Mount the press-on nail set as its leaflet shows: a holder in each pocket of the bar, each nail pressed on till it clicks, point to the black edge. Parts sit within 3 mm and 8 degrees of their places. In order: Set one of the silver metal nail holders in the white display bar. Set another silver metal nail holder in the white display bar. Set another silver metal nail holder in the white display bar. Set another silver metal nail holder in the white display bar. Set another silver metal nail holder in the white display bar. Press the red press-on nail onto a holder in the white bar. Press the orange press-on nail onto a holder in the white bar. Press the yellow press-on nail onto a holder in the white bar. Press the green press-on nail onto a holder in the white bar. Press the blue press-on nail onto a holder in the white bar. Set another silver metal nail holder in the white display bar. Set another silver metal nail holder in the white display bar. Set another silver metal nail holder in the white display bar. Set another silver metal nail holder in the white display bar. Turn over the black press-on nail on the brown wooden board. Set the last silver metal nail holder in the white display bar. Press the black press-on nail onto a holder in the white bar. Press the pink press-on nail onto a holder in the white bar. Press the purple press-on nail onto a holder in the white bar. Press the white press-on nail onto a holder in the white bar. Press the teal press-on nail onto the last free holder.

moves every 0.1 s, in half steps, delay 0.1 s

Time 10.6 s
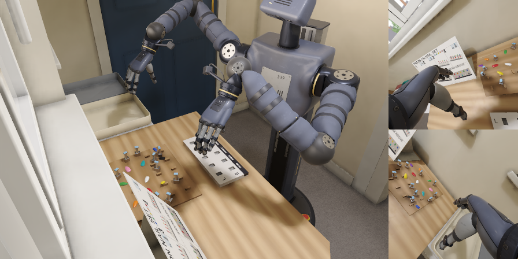C537 R448658539500600500433500426096t515488623i521606624m504606625r487607622l472604602e499604629 L512650440500600500567500574096t515512623i521394624m504394625r487393622l472396602e585645420

hold
B496500495
B488500481
B477501463
R505498511 L502494510 B467502448
B460502440
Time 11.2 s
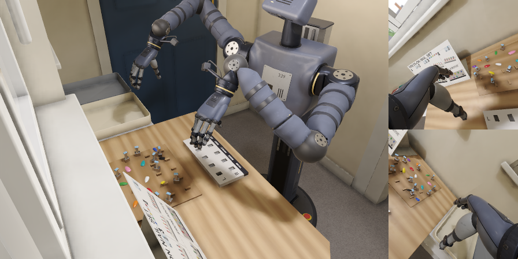C537 R454658560500600501426501433096t515488623i521606624m504606625r487607622l472604602e515604645 L508651455500600501574499567096t515512623i521394624m504394625r487393622l472396602e579645429

L503496507 B458502439
R502496499 B461502442
R500498496 B468502450
B477501465
R495502493 B488500484
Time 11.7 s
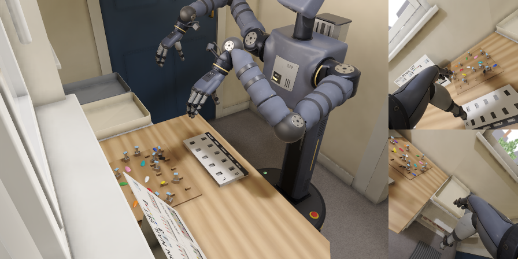C537 R476658602500600500414500449096t515488623i521606624m504606625r487607622l472604602e552604672 L508650489500600500586500551096t515512623i521394624m504394625r487393622l472396602e571645447

L499504492 B497500501
B500500513
B501500523
R501498497 L502498499 B500500533
B500500543
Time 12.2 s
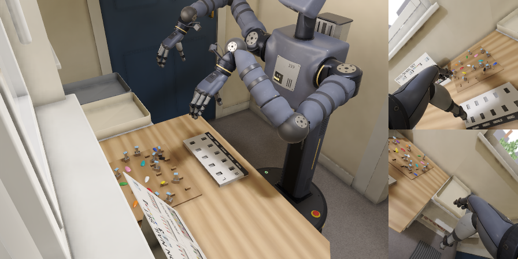C537 R473658593500600500417500444096t515488623i521606624m504606625r487607622l472604602e545604668 L512650482500600500583500556096t515512623i521394624m504394625r487393622l472396602e578645445

B500500552
R500500496 L502500495 B500500560
B500500566
B500500571
B500500575
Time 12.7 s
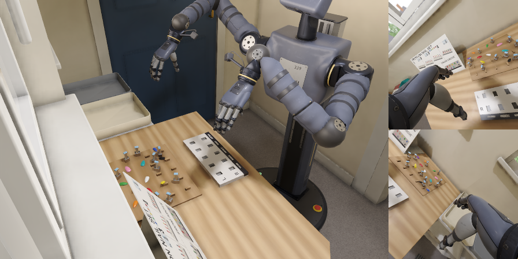C537 R470658558500600500433500426096t515488623i521606624m504606625r487607622l472604602e522604648 L534650459500600500567500574096t515512623i521394624m504394625r487393622l472396602e607645439

R502500499 B500500577
B500500578
B500500577
B500500575
B500500571
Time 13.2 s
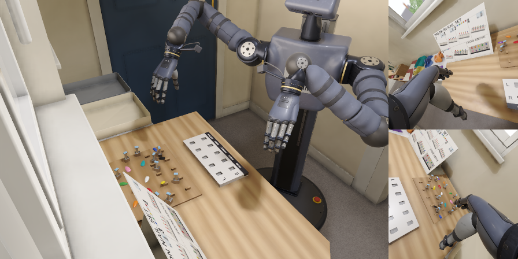C537 R477658515500600500457500410096t515488623i521606624m504606625r487607622l472604602e500604616 L567650439500600500543500590096t515512623i521394624m504394625r487393622l472396602e643645441

B500500566
B500500559
R499500503 B500500552
B500500543
L498500501 B500500533
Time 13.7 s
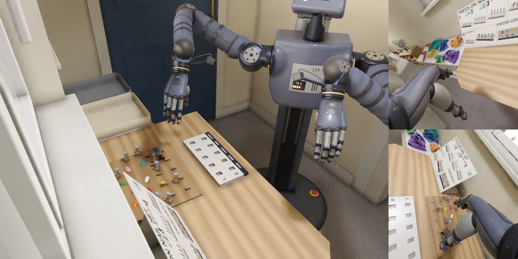C537 R490658486500600500478500403096t515488623i521606624m504606625r487607622l472604602e491604590 L595650431500600500522500597096t515512623i521394624m504394625r487393622l472396602e668645449

B500500522
R499500503 B500500512
R497500503 L496500502
hold
hold
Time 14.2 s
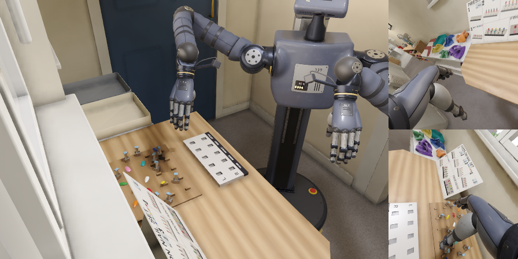C537 R494658481500600500482500402096t515488623i521606624m504606625r487607622l472604602e490604584 L600650430500600500518500598096t515512623i521394624m504394625r487393622l472396602e673645451

hold
hold
Rm500499500
Ri498500500m500485500r500492501l500499501
Ri496500500m500453485r500462496l502480507
Ri495500500m501446465r502438471l505448498
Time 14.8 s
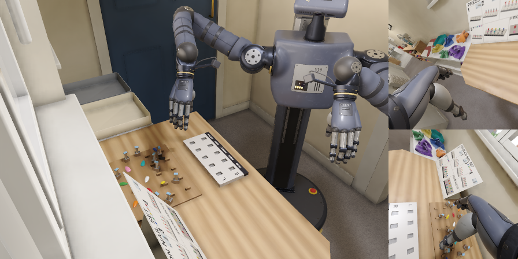C537 R493658481500600500482500402091t515488623i519606624m504583623r487591623l472598605e490604584 L600650430500600500518500598096t515512623i521394624m504394625r487393622l472396602e673645451

Rm502461454r503449450l507439471
Ri498500500m502485466r503477453l505462452
Rl502489465
Rr500500492l500501484
hold
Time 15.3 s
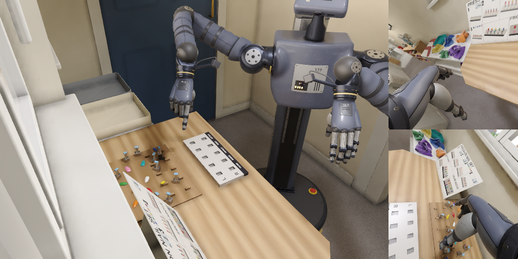C537 R493658481500600500482500402072t515488623i515605624m506544575r490540567l479539562e490604584 L600650430500600500518500598096t515512623i521394624m504394625r487393622l472396602e673645451

R496492502t500508501i500492501r500500499
R486478504t500512502i500489502l500500499
R462472512500498500500t500513501i500487501
R430476524500492500500t500512500i500487500
R402484534500484500500t500510500i500489500
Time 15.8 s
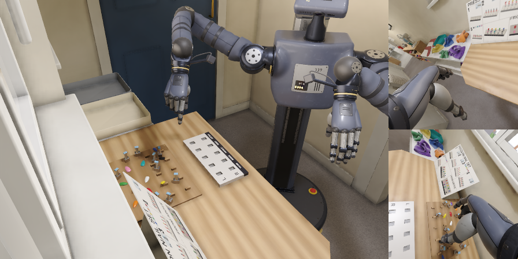C537 R485653484500600500484500401048t515503625i515589626m506544574r490540566l478539560e491606588 L600650430500600500518500598096t515512623i521394624m504394625r487393622l472396602e673645451

R385488537500476500500t500511500i500489500
R387496536500472500500t500511500i500488500
R403508534501474502500t500509500i500488500
R420518531501476502500t500509500i500488500
R430526529501478502500t500509500i500495500
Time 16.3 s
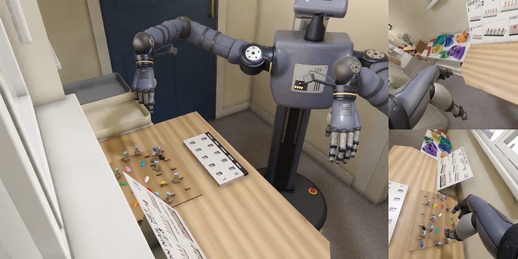C537 R457653494500600500508500400024t515519625i515570626m506544574r490540566l478539560e487617588 L600650430500600500518500598096t515512623i521394624m504394625r487393622l472396602e673645451

R437536526501480502500t500502500
R443544520501480502500t501508498i501489497m500500499r500500499l501500499
R453554516501480502500t500503500i500498500m500499500r499500500l501500500
R464564512502480499500t500506499i500495499r500500499l500500499
R474576509502480499500t500514497i501489497m500500497r500500498l500500498
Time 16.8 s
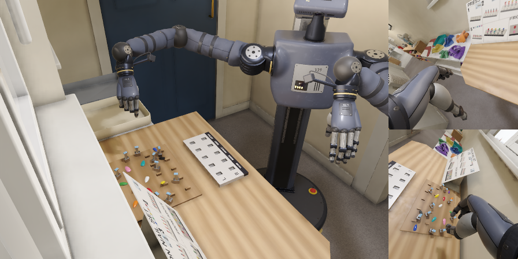C537 R443667500501600500527500404011t516527624i516564625m507543574r490540566l479539559e483624582 L600650430500600500518500598096t515512623i521394624m504394625r487393622l472396602e673645451

R480588509501480502500t499500500i499503500m499500500r500500501l500500501
R486598508499480503500i499507502m500500501r500500501l500500501
R495604504500484500500m500500502
R500594500500492500500
R499570498
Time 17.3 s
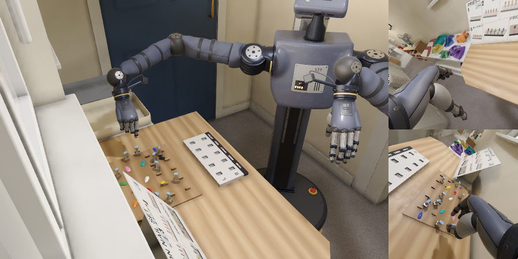C537 R439693501501600500541500409012t514527624i515566626m506543574r490540566l478539560e480630576 L600650430500600500518500598096t515512623i521394624m504394625r487393622l472396602e673645451

R502540499501500502500
R501516502
hold
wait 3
R502498499
hold
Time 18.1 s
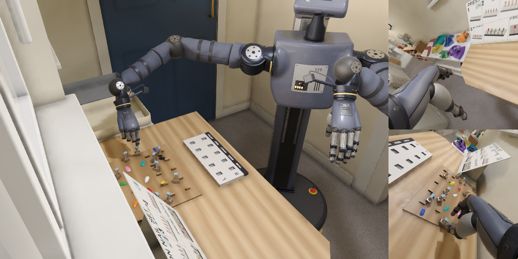C537 R440699501500600500541500409012t514527624i515566626m506543574r490540566l478539560e480631575 L600650430500600500518500598096t515512623i521394624m504394625r487393622l472396602e673645451

R501498497
hold
hold
hold
R502512499500518500500t501503500i500497499
R502524499500532500500t501508499i501492498m500500498r500501499l501500499
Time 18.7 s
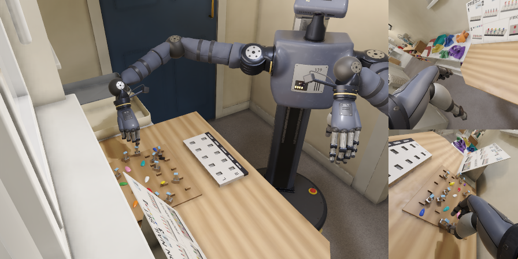C537 R440700500500600500536500407012t515528624i515565625m506543574r490540566l478539560e480630576 L600650430500600500518500598096t515512623i521394624m504394625r487393622l472396602e673645451

R503530501500524500500t500502500i500497500m500500499r500501500l501500500
R501528502t501507498i501493498m500500498r500500499l500500499
R500518500500502500500t500501500i500501500m500500501r500500501l500500501
R500506500t499498501i499504501
hold
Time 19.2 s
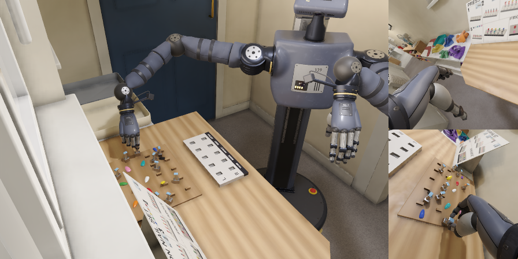C537 R440705500500600500526500403004t515533624i516561625m506543574r490540566l479539560e480630576 L600650430500600500518500598096t515512623i521394624m504394625r487393622l472396602e673645451

Rt500497501
Rt500504500i500497500
Rt500506500i500495500
hold
Rt500505500i500495500
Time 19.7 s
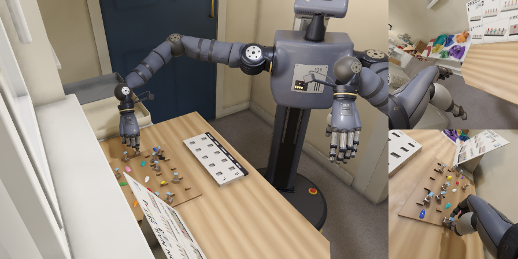C537 R440705501500600500526500403001t515536625i516559626m506543574r490540566l479539560e480630576 L600650430500600500518500598096t515512623i521394624m504394625r487393622l472396602e673645451

Rt500505500i500498500
R500500500t501503499i501496499r500500499l500500499
Rt501507497i501491497m500500498r500500497l500500498
Rt501510495i502488495m500500497l501500497
Rt501511496i502489496m500500497r500500497
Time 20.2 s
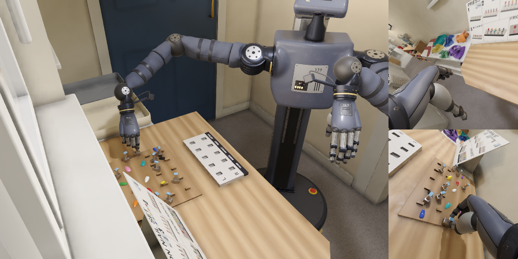C537 R440705501500600500526500403000t515537624i516557625m507544572r490540564l479539558e480630576 L600650430500600500518500598096t515512623i521394624m504394625r487393622l472396602e673645451

Rt501512496i502489496m500500497r500500497l501501497
Rm500500497r500500497
Rm500500497r500500497l500500498
Rm500500497r500500497l500500498
R500496500
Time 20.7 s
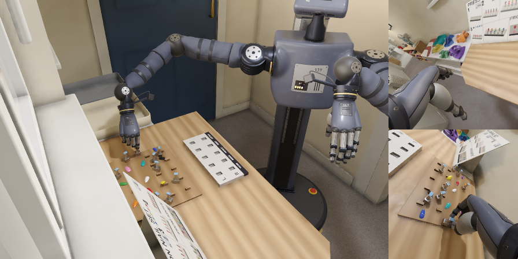C537 R440705501500600500526500403000t515537624i516557625m507544568r490540560l479540554e480630576 L600650430500600500518500598096t515512623i521394624m504394625r487393622l472396602e673645451

R502478499m500500497r500501497l500501498
R504456498
R512444497m500500497l500501498
R523442492m500501498r499501499
R539452485502498499500
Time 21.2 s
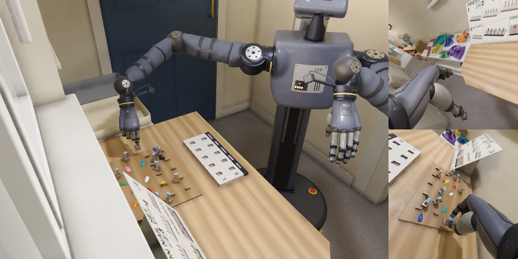C537 R442694499500600500526500403000t515537624i516557625m507544564r490541557l478541551e482626580 L600650430500600500518500598096t515512623i521394624m504394625r487393622l472396602e673645451

R555462476505498498500
R571472469509496496500m500500499r500502499l500501500
R587478464512494497500
R602488458514492496500
R611494454515490494500
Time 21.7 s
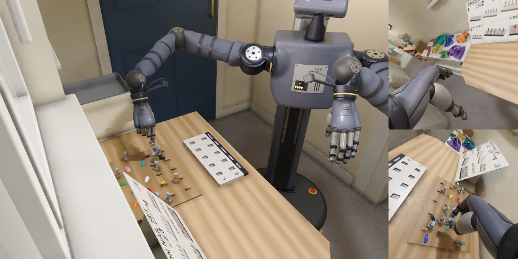C537 R463687491502600510530509405000t515537624i516557625m507545563r490543556l478542551e482624579 L600650430500600500518500598096t515512623i521394624m504394625r487393622l472396602e673645451

R615496449516490493500
R619498448517490495500
R617502449516492493500
R615504449516492493500
R616506451516490493500
